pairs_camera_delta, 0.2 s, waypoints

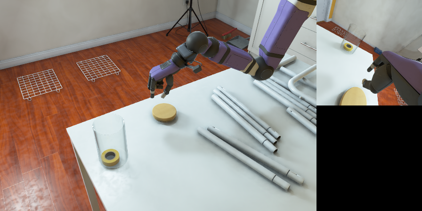R -2 -39 1008, -15 81 57, -96 2 -28, 9, tips 15 28 122, 16 67 123, 6 36 87, -9 31 78, -18 32 70. Camera 1529, 0 -77 -63

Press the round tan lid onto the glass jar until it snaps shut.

position x=+13 y=+14 z=+35 rotation rx=+0.3 ry=+1.1 rz=-0.9 grip=-1 thumb thumb_x=+0 thumb_y=-1 thumb_z=-1 index index_x=+0 index_y=+0 index_z=+0 middle middle_x=+0 middle_y=+0 middle_z=+0 ring ring_x=+0 ring_y=+0 ring_z=+0 little little_x=+0 little_y=+1 little_z=+0
